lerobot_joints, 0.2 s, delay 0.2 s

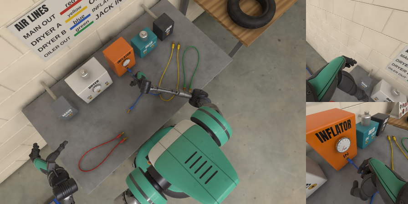R joints 30 27 -36 109 8 -92 115, 539 -136 83, 39 43 -81, 43 -87 -25, 13, tips 17 27 107, 17 67 108, 6 44 74, -10 40 67, -22 39 60. L joints 25 77 30 127 72 -93 98, 421 360 490, 62 -47 -62, -60 -80 1, 96, tips 15 12 123, 21 -106 124, 4 -106 125, -13 -107 122, -28 -104 102. Torso joints 314. Base. Camera 119 87 1347, 17 -17 -97, -68 -74 1
{"right_j1.pos": 29.7, "right_j2.pos": 26.6, "right_j3.pos": -35.7, "right_j4.pos": 109.2, "right_j5.pos": 7.7, "right_j6.pos": -92.3, "right_j7.pos": 115.0, "right_grip.pos": 14, "right_thumb_x.pos": 17.5, "right_thumb_y.pos": 27.1, "right_thumb_z.pos": 106.6, "right_index_x.pos": 17.2, "right_index_y.pos": 66.9, "right_index_z.pos": 107.7, "right_middle_x.pos": 6.3, "right_middle_y.pos": 43.6, "right_middle_z.pos": 73.9, "right_ring_x.pos": -10.1, "right_ring_y.pos": 40.0, "right_ring_z.pos": 66.5, "right_little_x.pos": -21.7, "right_little_y.pos": 39.0, "right_little_z.pos": 59.9, "left_j1.pos": 24.9, "left_j2.pos": 76.9, "left_j3.pos": 30.4, "left_j4.pos": 126.7, "left_j5.pos": 71.6, "left_j6.pos": -92.6, "left_j7.pos": 97.9, "left_grip.pos": 100, "left_thumb_x.pos": 15.0, "left_thumb_y.pos": 12.0, "left_thumb_z.pos": 123.1, "left_index_x.pos": 21.1, "left_index_y.pos": -105.6, "left_index_z.pos": 124.2, "left_middle_x.pos": 4.0, "left_middle_y.pos": -106.2, "left_middle_z.pos": 125.3, "left_ring_x.pos": -12.6, "left_ring_y.pos": -106.9, "left_ring_z.pos": 121.5, "left_little_x.pos": -28.1, "left_little_y.pos": -104.4, "left_little_z.pos": 102.2, "t1.pos": 314.1, "forward.pos": 0.0, "left.pos": 0.0, "turn_left.pos": 0.0}

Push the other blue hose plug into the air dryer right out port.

{"right_j1.pos": 25.9, "right_j2.pos": 38.3, "right_j3.pos": -40.1, "right_j4.pos": 118.9, "right_j5.pos": 19.0, "right_j6.pos": -73.9, "right_j7.pos": 92.8, "right_grip.pos": 14, "right_thumb_x.pos": 17.1, "right_thumb_y.pos": 26.5, "right_thumb_z.pos": 106.8, "right_index_x.pos": 17.3, "right_index_y.pos": 66.5, "right_index_z.pos": 108.3, "right_middle_x.pos": 6.3, "right_middle_y.pos": 43.3, "right_middle_z.pos": 73.6, "right_ring_x.pos": -10.2, "right_ring_y.pos": 39.8, "right_ring_z.pos": 66.4, "right_little_x.pos": -21.2, "right_little_y.pos": 39.3, "right_little_z.pos": 59.4, "left_j1.pos": 24.9, "left_j2.pos": 77.1, "left_j3.pos": 30.4, "left_j4.pos": 126.6, "left_j5.pos": 71.7, "left_j6.pos": -92.5, "left_j7.pos": 98.0, "left_grip.pos": 100, "left_thumb_x.pos": 15.0, "left_thumb_y.pos": 12.0, "left_thumb_z.pos": 123.1, "left_index_x.pos": 21.1, "left_index_y.pos": -105.6, "left_index_z.pos": 124.2, "left_middle_x.pos": 4.0, "left_middle_y.pos": -106.2, "left_middle_z.pos": 125.3, "left_ring_x.pos": -12.6, "left_ring_y.pos": -106.9, "left_ring_z.pos": 121.5, "left_little_x.pos": -28.1, "left_little_y.pos": -104.4, "left_little_z.pos": 102.2, "t1.pos": 313.7, "forward.pos": 0.1, "left.pos": 0.0, "turn_left.pos": 0.0}
